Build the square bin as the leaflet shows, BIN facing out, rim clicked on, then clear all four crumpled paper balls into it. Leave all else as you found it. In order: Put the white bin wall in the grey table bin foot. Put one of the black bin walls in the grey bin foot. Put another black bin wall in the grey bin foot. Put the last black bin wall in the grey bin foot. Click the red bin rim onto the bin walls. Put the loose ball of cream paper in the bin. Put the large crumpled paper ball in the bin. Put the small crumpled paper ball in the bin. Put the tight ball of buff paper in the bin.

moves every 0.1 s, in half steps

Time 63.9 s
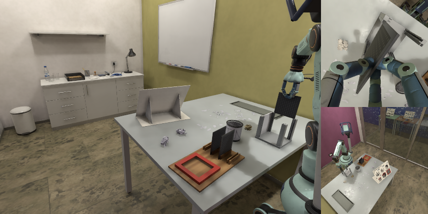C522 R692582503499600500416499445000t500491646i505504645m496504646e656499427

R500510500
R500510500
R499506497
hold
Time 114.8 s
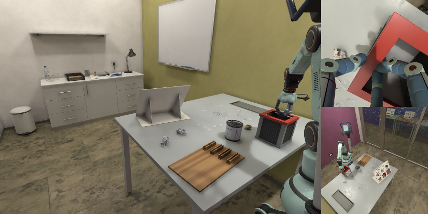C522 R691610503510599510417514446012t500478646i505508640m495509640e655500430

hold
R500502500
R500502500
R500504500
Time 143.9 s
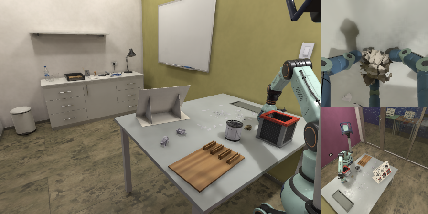C522 R694646545499600500417500445050t500468647i529517647m471516647e671537475

Rt500509497
Rm511494496
hold
Rt500508498i491494497m510495497
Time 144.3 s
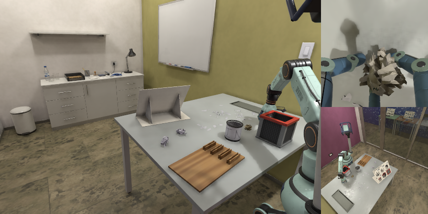C522 R694646545500600500417500445029t500476644i519511644m481511643e671537475

Rt500505499i495497498m506497499
Rt500498503i502501503m498501504
Rt500498503i502501504m498501504
Rt500500502i501501503m499500503
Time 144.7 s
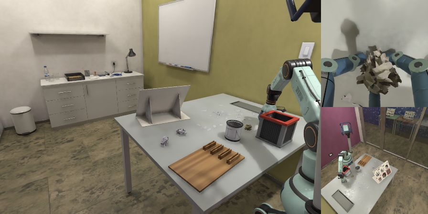C522 R694646545499600500417500445029t500477646i519511646m481511646e671537475

Rt500504501i497499501m503498501
Rt500504500i496498500m504497500
Rt500501500i499499500m501499500
R500494500t500504498i494497497m506497497
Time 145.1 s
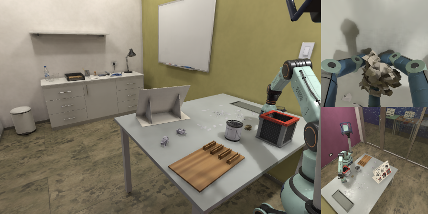C522 R694646545499600500417499445022t500480646i516510647m484509647e671537475

R500484500t500507497i491494495m509495495
R501472498i491495496
R503460499t500505498m506497497
R501450498t500501500i499499500m501500500
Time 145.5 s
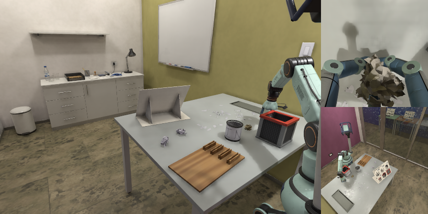C522 R694638545499600500417500445004t500488643i508504642m493504642e670534473

R500442500t500499501i502501502m498501502
R500430500t500498502i503502502m496502502
R500424500t500497501i504502502m495503502
R501416498t500498501i504502502
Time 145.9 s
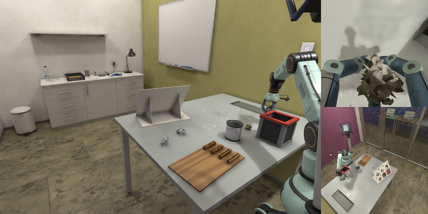C522 R694623545500600500417500445011t500485645i511506645m489506644e669528469

R503414499t500498501
R499414497i502502501m498501501
R496418492m498501501
R491436474500506500500t500499500i501501500
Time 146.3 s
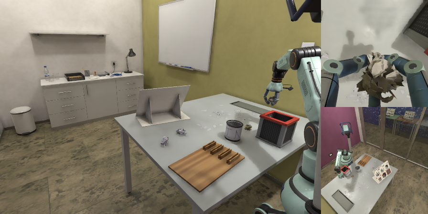C522 R694604543500600500416500446016t500484646i513508646m486508645e668523463

R484456456500514500500
R478478435499520502500i501500500
R476492421499524502500
R474498416498526499500
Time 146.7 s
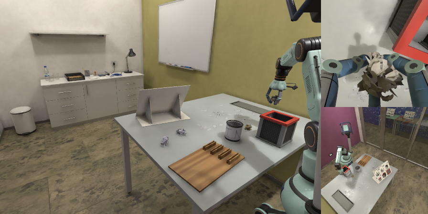C522 R689600528499600501408500460017t500483646i514508646m486508646e663512451

R476500414498526499500
R476502417497526501500
R476502414497526501500
R477502420500524500500
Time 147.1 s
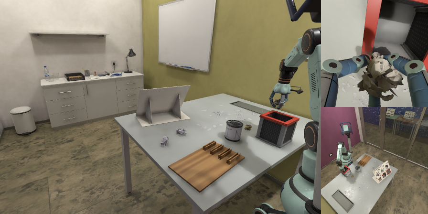C522 R684600509500600501402500479017t500483646i514508646m486508646e657503436

R476502421500524500500
R482508437497520501500
R487518455497516501500
R492526473497510501500
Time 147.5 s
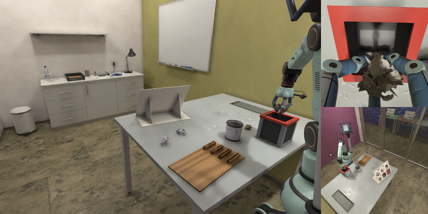C522 R680603497500600501400500493017t500483646i514508646m486508646e653499425

R496530485
R497530493
R499524497500500500500
R500514500
